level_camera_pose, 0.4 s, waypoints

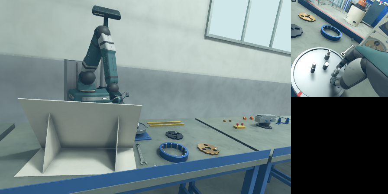R -73 334 875, 24 96 13, 48 0 -88, 14, tips 15 26 124, 15 67 126, 6 43 74. Base. Camera 404, 2 18 98, 100 -10 0
R482584469524596513548500412014t500500500i500500500m500500500 B500500500

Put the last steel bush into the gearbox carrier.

R482575469524596513547501412014m500501500 B499500500
